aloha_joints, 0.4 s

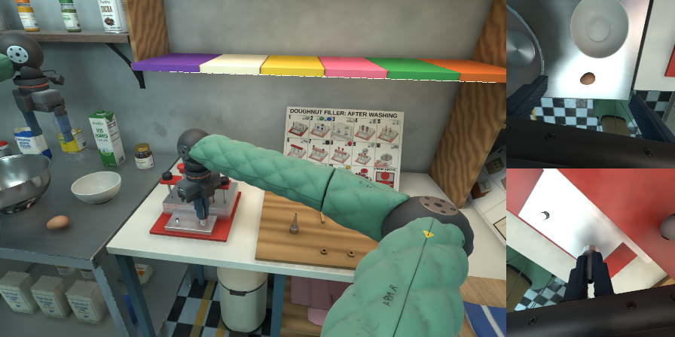R joints 86 26 -87 104 86 -92 13, 723 36 70, 0 0 -100, 91 -42 0, 9. L joints 96 71 -77 111 -82 107 -139, 673 458 270, 0 0 -100, 0 -100 0, 110. Torso joints 615. Base. Camera 202 -290 551, 83 28 -49, 32 -95 1
[1.680, 1.235, -1.344, 1.930, -1.424, 1.862, -2.421, 1.00, 1.493, 0.455, -1.514, 1.815, 1.499, -1.606, 0.224, 0.08, 0.615, 0.000, 0.000, 0.000]

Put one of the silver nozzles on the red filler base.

[1.680, 1.235, -1.344, 1.929, -1.424, 1.862, -2.421, 1.00, 1.490, 0.453, -1.516, 1.812, 1.495, -1.604, 0.222, 0.00, 0.615, 0.000, 0.000, 0.000]
